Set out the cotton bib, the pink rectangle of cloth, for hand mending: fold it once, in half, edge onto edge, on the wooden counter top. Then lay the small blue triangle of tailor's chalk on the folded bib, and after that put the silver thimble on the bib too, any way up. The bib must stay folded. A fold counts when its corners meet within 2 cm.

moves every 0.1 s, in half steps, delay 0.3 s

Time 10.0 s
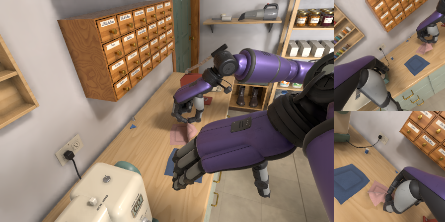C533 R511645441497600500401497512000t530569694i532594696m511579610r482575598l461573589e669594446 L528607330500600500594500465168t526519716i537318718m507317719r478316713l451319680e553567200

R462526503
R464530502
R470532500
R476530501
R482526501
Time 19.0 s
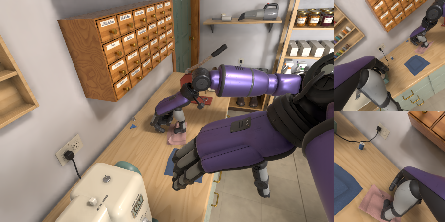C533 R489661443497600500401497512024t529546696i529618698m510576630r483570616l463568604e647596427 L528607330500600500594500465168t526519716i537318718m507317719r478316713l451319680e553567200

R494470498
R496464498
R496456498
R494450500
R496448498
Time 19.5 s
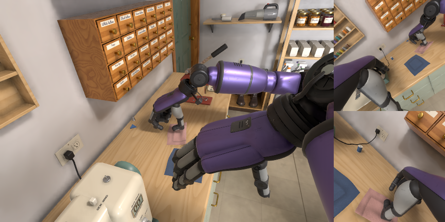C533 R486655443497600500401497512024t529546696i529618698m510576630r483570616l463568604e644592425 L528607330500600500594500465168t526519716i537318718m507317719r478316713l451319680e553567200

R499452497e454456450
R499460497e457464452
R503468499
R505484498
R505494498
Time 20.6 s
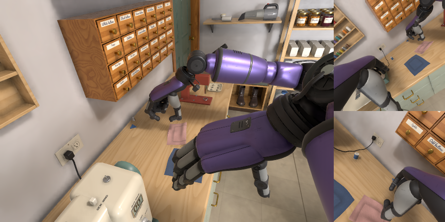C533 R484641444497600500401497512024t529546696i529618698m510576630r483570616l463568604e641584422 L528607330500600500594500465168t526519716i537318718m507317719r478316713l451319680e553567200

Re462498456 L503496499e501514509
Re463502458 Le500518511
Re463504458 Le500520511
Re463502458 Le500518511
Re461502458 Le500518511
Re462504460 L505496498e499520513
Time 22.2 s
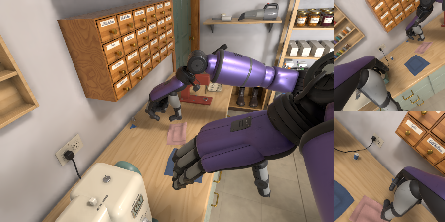C533 R484641444497600500401497512024t529546696i529618698m510576630r483570616l463568604e639593425 L528606330500600500594500465168t526519716i537318718m507317719r478316713l451319680e552575204

Re463510465 Le498528514
Re463516465 Le497530516
Re463518465 Le497530516
Re463514465 Le497528516
Re463514465 Le497530516
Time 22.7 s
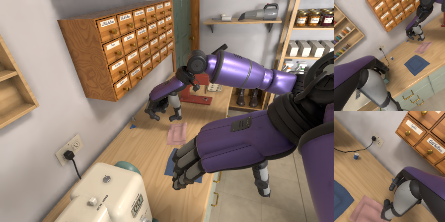C533 R484641444497600501401497512024t529546696i529618698m510576630r483570616l463568604e638598426 L528606330500600500594500465168t526519716i537318718m507317719r478316713l451319680e551580206

Re465514466 Le497530516
Re465514466 Le496528514
Re465514466 Le496528514
Re463514465 Le496530514
Re465514466 Le498528514
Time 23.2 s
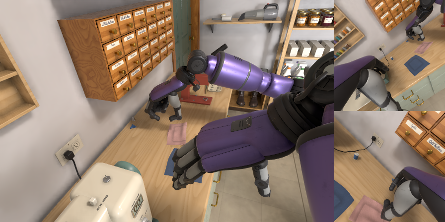C533 R484641444497600500401497512024t529546696i529618698m510576630r483570616l463568604e636604427 L528606330500600500594500465168t526519716i537318718m507317719r478316713l451319680e551585209

Re465514466 Le497530516
Re464514467 Le497530516
Re464516467 Le497530516
Re464518467 Le497532516
Re464518467 L503496499e497532518
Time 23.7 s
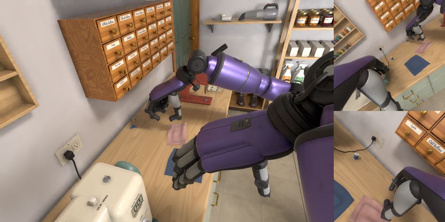C533 R484640444496600500401496512024t529546696i529618698m510576630r483570616l463568604e634609427 L528606330500600500594500465168t526519716i537318718m507317719r478316713l451319680e551589211

Re463518465 Le497532518
Re465514466 Le497530516
Re465514466 Le497530516
Re465516466 Le497532516
Re464518467 Le497532516
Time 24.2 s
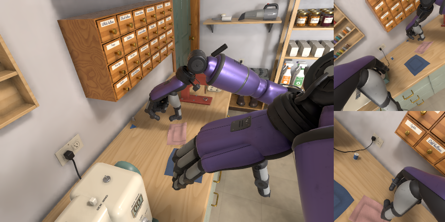C533 R484640444496600500401496512024t529546696i529618698m510576630r483570616l463568604e632614427 L528606330500600500594500465168t526519716i537318718m507317719r478316713l451319680e551594215

Re465518466 L503500499e497532518
Re466514466 Le497530516
R503498497e466512466 Le497530516
Re466516466 L503500499e497532516
Re466516466 Le497530516
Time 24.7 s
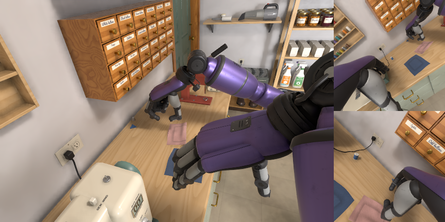C533 R484640444496600500401496512024t529546696i529618698m510576630r483570616l463568604e629620426 L528606330500600500594500465168t526519716i537318718m507317719r478316713l451319680e551599218

Re465516464 Le498528514
R506496496e469510465 Le499524513
Re471508466 Le499520508
Re471508466 L503502499e498518506
R503502497e471508466 Le496520505
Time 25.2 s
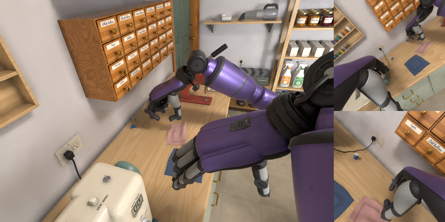C533 R484640444497600500401497512024t529546696i529618698m510576630r483570616l463568604e626624425 L528606330500600500594500465168t526519716i537318718m507317719r478316713l451319680e552603221

Re473508467 Le495520507
Re474506469 Le497518507
L502502501
R503504499e474506469 Le495518507
Re476508470
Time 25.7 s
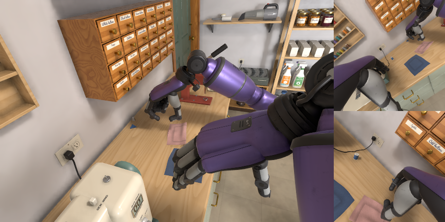C533 R484640444497600500401497512024t529546696i529618698m510576630r483570616l463568604e624626424 L529606330500600500594500465168t526519716i537318718m507317719r478316713l451319680e553604222

hold
hold
hold
hold
hold
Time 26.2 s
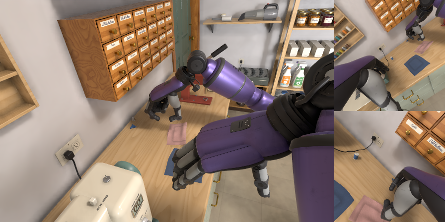C533 R484641444497600500401497512024t529546696i529618698m510576630r483570616l463568604e623627423 L528607330500600500594500465168t526519716i537318718m507317719r478316713l451319680e554605222

hold
hold
R496496498494508504500t500498501i500502501
R487498499489518506500t499496509i498510517
R481504503485524509500t497478522i498512520
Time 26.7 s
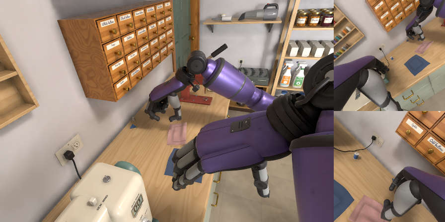C533 R484641444497600500401497512024t529546696i529618698m510576630r483570616l463568604e623627423 L528607330500600500594500465168t526519716i537318718m507317719r478316713l451319680e554605222

R477506503485528511500t497478519i499511513
R476502505482530512500t499485509i500509504
R476496501481528514500t500494501i500508502
R476498501484530513500t500496499
R475504503484530513500t501500499
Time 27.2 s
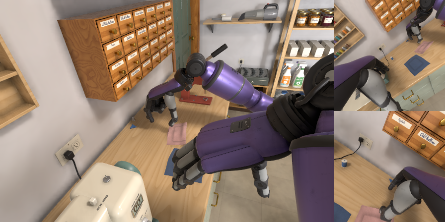C533 R477641444488599488407493536055t526524719i527634718m510576630r483570616l463568604e623630425 L528607330500600500594500465168t526519716i537318718m507317719r478316713l451319680e554605222

R474504500482528512500t500502500
R476502501482528512500
R477500499482530512500
R477502499484530513500
R476504501485530511500
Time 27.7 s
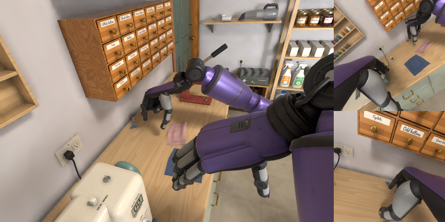C533 R468641445472593477422492562059t526523718i527640720m510576630r483570616l463568604e623635427 L528607330500600500594500465168t526519716i537318718m507317719r478316713l451319680e554605222

R476506501483530510500e479508478
R477502499482528512500e477510477
R478502501482528512500e472516473
R474498500484528513500e468506467
R470510500485528509500
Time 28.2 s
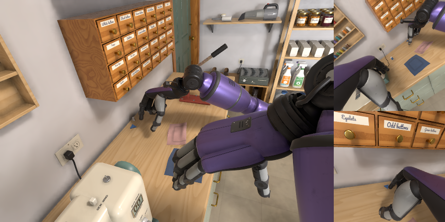C533 R460643445455585472444498583058t526523718i527640720m510576630r483570616l463568604e622639427 L528607330500600500594500465168t526519716i537318718m507317719r478316713l451319680e554605222

R459524509485526509500
R458528513488520508500
R466524514
R474522511501504503500
R489516506
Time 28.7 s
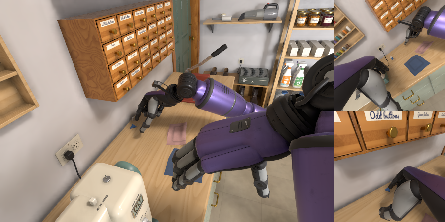C533 R448646447441576472465508593058t526523718i527640720m510576630r483570616l463568604e616640420 L528607330500600500594500465168t526519716i537318718m507317719r478316713l451319680e554605222

hold
hold
hold
R505498498500500500500
hold
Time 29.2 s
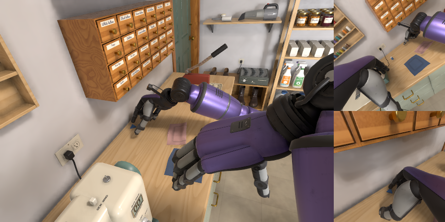C533 R444649449440575473466507594058t526523718i527640720m510576630r483570616l463568604e613640416 L528607330500600500594500465168t526519716i537318718m507317719r478316713l451319680e554605222

R504500495t500492500i499509500
R508498492t500483500i499517500
R507498490t500477500i500523500
R507500490t500477500i500523500
R507502490t501481500i501524498
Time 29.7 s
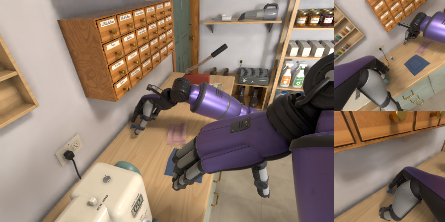C533 R444649448440575473466507594072t526515718i526649720m510576630r483570616l463568604e613640416 L528607330500600500594500465168t526519716i537318718m507317719r478316713l451319680e554605222

R506500492t501484499
R504498491t500490498i500507498
R505498489
R507500490i500502499
R506500492
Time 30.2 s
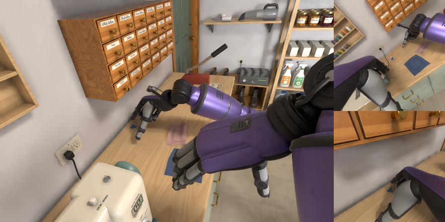C533 R444650447440575473467507594118t527484717i527680718m510576630r483570616l463568604e614641417 L528607330500600500594500465168t526519716i537318718m507317719r478316713l451319680e554605222

R504500491
R505498489
R507500490
R506500492
R506502492
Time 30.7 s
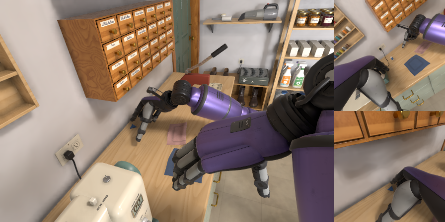C533 R444650444440575473467507594118t526482716i527676719m510576630r483570616l463568604e614642418 L528607330500600500594500465168t526519716i537318718m507317719r478316713l451319680e554605222

R504500491
R506498492
R506498492
R506500492
R504502491
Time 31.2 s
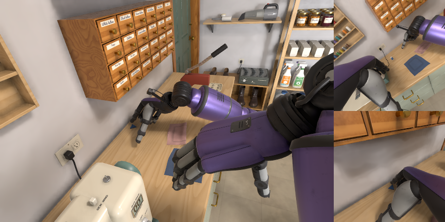C533 R445651443440575473467507594118t526482716i527676719m510576630r483570616l463568604e614643419 L528607330500600500594500465168t526519716i537318718m507317719r478316713l451319680e554605222

R504500491
R506498492
R506496492
R504498491
R504500491
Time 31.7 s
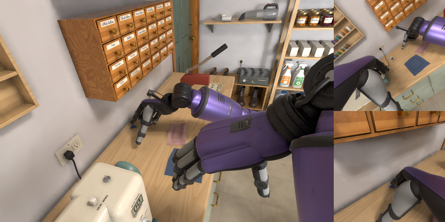C533 R445651441440575473467507594118t526482716i527676719m510576630r483570616l463568604e615644419 L528607330500600500594500465168t526519716i537318718m507317719r478316713l451319680e554605222

R504500491
R505498493
hold
hold
hold
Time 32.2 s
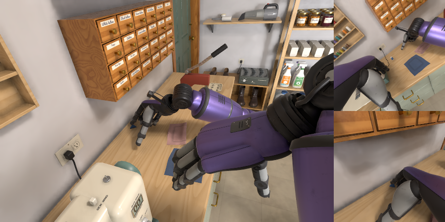C533 R445652439440575473467507594118t526482716i527676719m510576630r483570616l463568604e615645420 L528607330500600500594500465168t526519716i537318718m507317719r478316713l451319680e554605222

hold
hold
hold
hold
hold
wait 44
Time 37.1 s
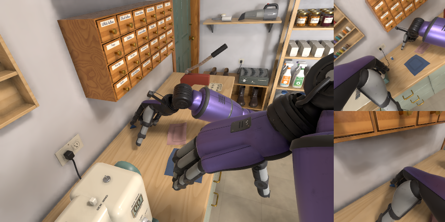C533 R445652439440575473466507594118t526482716i527676719m510576630r483570616l463568604e615645420 L528607330500600500594500465168t526519716i537318718m507317719r478316713l451319680e554605222

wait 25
R503506499
R503512499
R504514502
R504510502
R503504499
R503504497i499507498
R506504496i499508497
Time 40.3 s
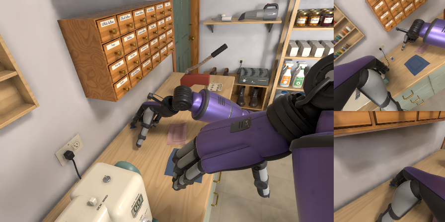C533 R445654440440575473467507594118t526482716i527676719m510576630r483570616l463568604e615647421 L528607330500600500594500465168t526519716i537318718m507317719r478316713l451319680e554605222

R509502495500498500500i499507498
R514502493498494499500
R520500489498490499500i499500500e501508503
R528496486498486499500
R533496479496482498500i498498501
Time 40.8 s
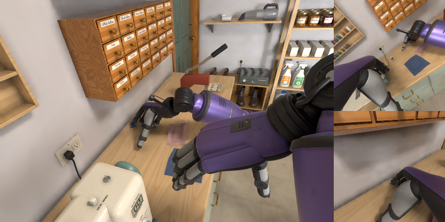C533 R446655438440575473465506593123t526482716i527686716m510576630r483570616l463568604e616649424 L528607330500600500594500465168t526519716i537318718m507317719r478316713l451319680e554605222

R539500475496478498500i500498501
R544500473496476498500
R549498471496474498500i500497501
R550496469497470497500
R547498470495470496500
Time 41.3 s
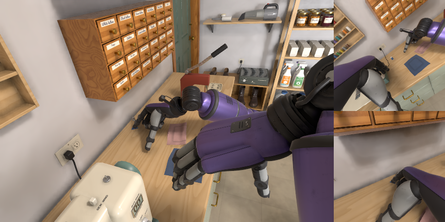C533 R455655432444575464451505587123t526482716i527685717m510576630r483570616l463568604e625654435 L528607330500600500594500465168t526519716i537318718m507317719r478316713l451319680e554605222

R547498472495470496500e511518511
R547498472497470497500e511514511
R547498472497470497500
R547498472497470497500i499498501
R544498473497470497500
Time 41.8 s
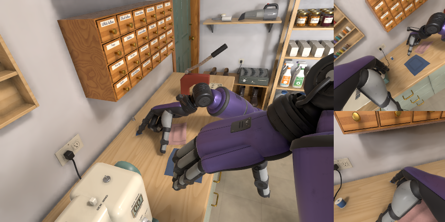C533 R469655423455575452431505572122t526482716i527683717m510576630r483570616l463568604e633660444 L528607330500600500594500465168t526519716i537318718m507317719r478316713l451319680e554605222

R541498474497472497500
R536498476495476496500
R530498480497478497500
R527498483497480497500
R521496485496484498500i500501500
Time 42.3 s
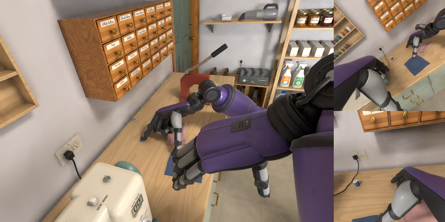C533 R480655416468575443416505554121t526482716i526682718m510576630r483570616l463568604e637664448 L528607330500600500594500465168t526519716i537318718m507317719r478316713l451319680e554605222

R515494489498488499500
R511496494
R509498495501496498500
hold
hold
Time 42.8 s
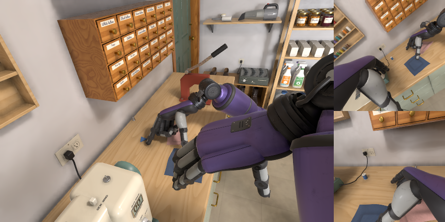C533 R486655412476575438410506542120t526482716i526680718m510576630r483570616l463568604e637665448 L528607330500600500594500465168t526519716i537318718m507317719r478316713l451319680e554605222

R501496498
hold
hold
hold
R503498499
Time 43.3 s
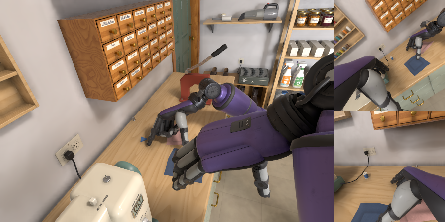C533 R486655412478576438409507541120t526482716i526680718m510576630r483570616l463568604e637665447 L528607330500600500594500465168t526519716i537318718m507317719r478316713l451319680e554605222

hold
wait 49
R497486503500502500500
R488476508503504499500
R476474520505508498500e468466469
R466482529506510496500e464460463
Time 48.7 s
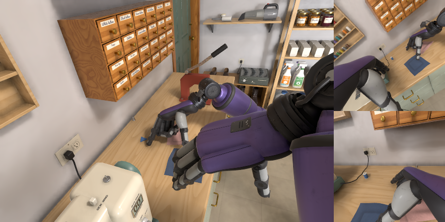C533 R485655413477575438410507542120t526482716i526680718m510576630r483570616l463568604e637664447 L528607330500600500594500465168t526519716i537318718m507317719r478316713l451319680e554605222

R462492534507512499500
R463504530507512499500
R476508520506510500500
R491508511
R498512504
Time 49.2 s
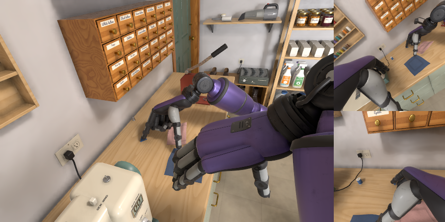C533 R475652421476579444413509549120t526482716i526680718m510576630r483570616l463568604e630654440 L528607330500600500594500465168t526519716i537318718m507317719r478316713l451319680e554605222

R499516502
R501512498
R504506500
R507504499498498499500i499503499
R509504499
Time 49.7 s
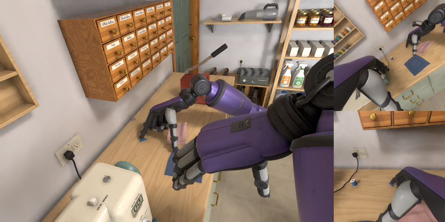C533 R474655422473580446414506551120t526482716i527680718m510576630r483570616l463568604e630656441 L528607330500600500594500465168t526519716i537318718m507317719r478316713l451319680e554605222

R514502497499494497500
R520502498499492497500
R528500495497490497500
R533500494497488497500
R535500493499484497500i499498501
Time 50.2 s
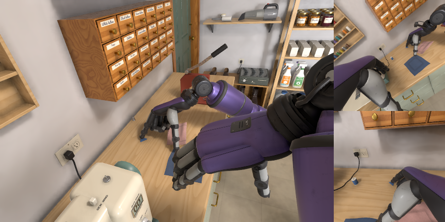C533 R477655422475580445412505548122t526482716i527684717m510576630r483570616l463568604e632658443 L528607330500600500594500465168t526519716i537318718m507317719r478316713l451319680e554605222

R537500494499482497500i499497501
R539500495498484495500
R539500495498484495500i499497501
R535500493497484497500i499496501
R530500495497486497500e489498491
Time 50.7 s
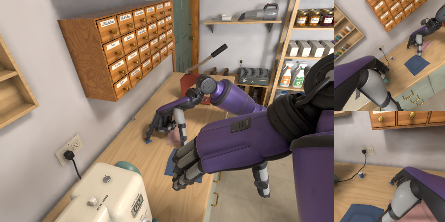C533 R487655420482580443407505535122t526482716i527684717m510576630r483570616l463568604e636661446 L528607330500600500594500465168t526519716i537318718m507317719r478316713l451319680e554605222

R524500495498488495500i499497501
R519500497498492495500
R512502497498494495500i499496501
Ri499496501
R503502497
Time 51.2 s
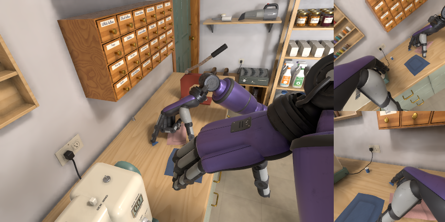C533 R494655419488580441404505527122t526482716i527683717m510576630r483570616l463568604e639662448 L528607330500600500594500465168t526519716i537318718m507317719r478316713l451319680e554605222

R503502497
hold
hold
hold
hold
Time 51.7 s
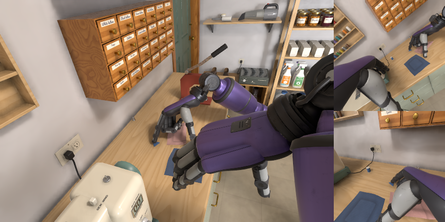C533 R494655419488580441403505525121t526482716i527682717m510576630r483570616l463568604e639662448 L528607330500600500594500465168t526519716i537318718m507317719r478316713l451319680e554605222

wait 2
Ri498496501
hold
Ri498494501
Ri498493502
Ri498493502
Ri499493502
Ri499492502
hold
Ri499494501
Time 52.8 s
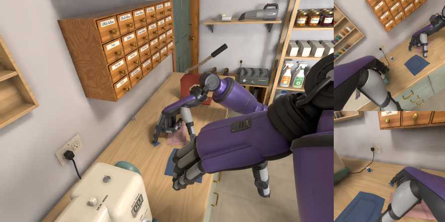C533 R494655419488580441403505525120t526482716i526679718m510576630r483570616l463568604e639662448 L528607330500600500594500465168t526519716i537318718m507317719r478316713l451319680e554605222

hold
hold
Ri498496501
Ri498494501
hold
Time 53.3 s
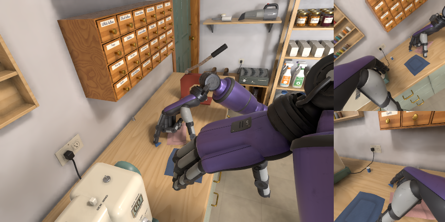C533 R494654419488580441403504525117t526482716i527674719m510576630r483570616l463568604e639662449 L528607330500600500594500465168t526519716i537318718m507317719r478316713l451319680e554605222

hold
Ri498494502
Ri498493502
Ri498495501
Ri498497500
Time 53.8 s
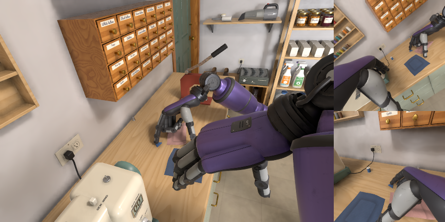C533 R495654419488580441403504525116t526481716i527671720m510576630r483570616l463568604e639662449 L528607330500600500594500465168t526519716i537318718m507317719r478316713l451319680e554605222

Ri498499500
Ri498499500
Ri498500499
Ri498500499
Ri498501499
Ri498498501
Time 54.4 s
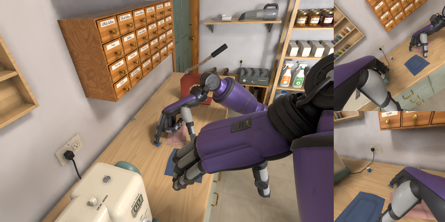C533 R495654419488580441403504525116t526481716i527671721m510576630r483570616l463568604e639662449 L528607330500600500594500465168t526519716i537318718m507317719r478316713l451319680e554605222

R501504498i498497501
R501498498i498499500
R501488498t500514502i499492500
R503476499t500518501i500491499
R501472498502500496500i500492499
